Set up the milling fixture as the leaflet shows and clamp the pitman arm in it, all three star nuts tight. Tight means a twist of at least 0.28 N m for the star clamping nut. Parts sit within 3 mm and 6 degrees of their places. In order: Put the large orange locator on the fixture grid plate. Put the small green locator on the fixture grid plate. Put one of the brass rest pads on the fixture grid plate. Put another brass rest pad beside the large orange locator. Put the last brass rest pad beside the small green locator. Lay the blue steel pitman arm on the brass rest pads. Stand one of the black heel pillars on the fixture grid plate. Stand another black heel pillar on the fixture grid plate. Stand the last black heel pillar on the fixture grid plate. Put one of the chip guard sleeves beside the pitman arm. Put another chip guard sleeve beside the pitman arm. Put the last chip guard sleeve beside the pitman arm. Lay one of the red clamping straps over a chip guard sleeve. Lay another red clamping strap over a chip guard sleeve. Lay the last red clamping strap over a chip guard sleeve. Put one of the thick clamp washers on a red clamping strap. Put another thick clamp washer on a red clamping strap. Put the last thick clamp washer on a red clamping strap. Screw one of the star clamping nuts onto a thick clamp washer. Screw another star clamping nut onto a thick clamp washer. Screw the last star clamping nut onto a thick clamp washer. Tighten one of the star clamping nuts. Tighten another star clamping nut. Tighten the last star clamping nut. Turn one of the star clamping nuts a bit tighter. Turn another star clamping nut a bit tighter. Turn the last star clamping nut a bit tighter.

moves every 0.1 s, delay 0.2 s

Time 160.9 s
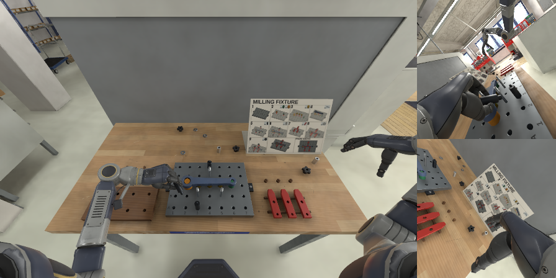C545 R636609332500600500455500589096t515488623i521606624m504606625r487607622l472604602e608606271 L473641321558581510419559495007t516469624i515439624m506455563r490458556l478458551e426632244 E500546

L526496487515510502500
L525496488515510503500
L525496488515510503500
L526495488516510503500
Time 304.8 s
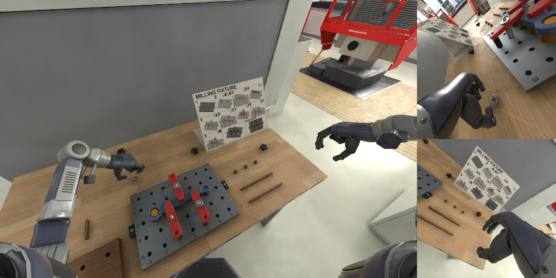C545 R600597332500600500455500589041t515519624i524574625m507575626r490540566l479539560e618600257 L417651338500600499412500452024t517480606i517427608m506456574r490460566l479461559e404618257 E500546

L502512498
L502511498
L500510498
L500508499
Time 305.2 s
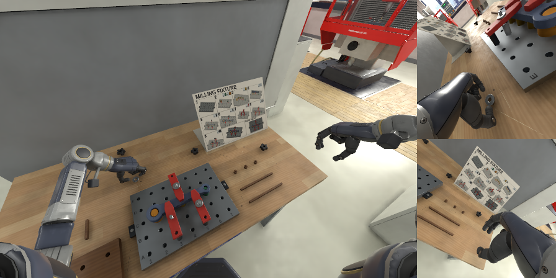C545 R600597332500600500455500589041t515519624i524574625m507575626r490540566l479539560e618600257 L418656338500600500412500453024t517480606i517427608m506456574r490460566l479461559e406619255 E500546

L500506499
L500504499
hold
L500501499
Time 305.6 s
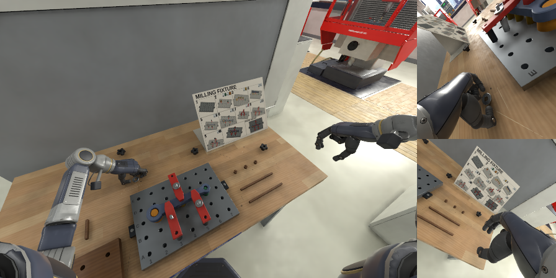C545 R600597332500600500455500589041t515519624i524574625m507575626r490540566l479539560e617600257 L418659338500600500412500453023t517480606i517427607m506456574r490460566l479461559e406620255 E500546

hold
Lt500496500i500503501
Lt500495500i500504501
Li500504501
Lt500497500i500505500
Li500505500
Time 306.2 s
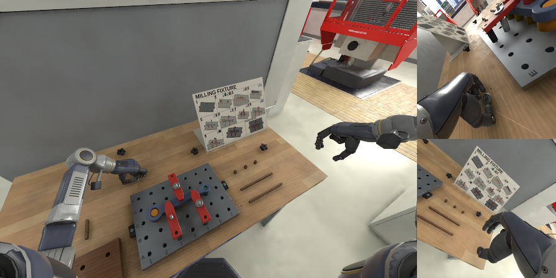C545 R600597332500600500455500589041t515519624i524574625m507575626r490540566l479539560e617600257 L418659338500600500412500453018t517476606i517430607m506456574r490460566l479461559e406620255 E500546

Lt500498500
Lt500498500i500504501
Lt501497500i500500501
Lt500500499i500501500
Lt500498499i500503499m500500497r500500498l500499498
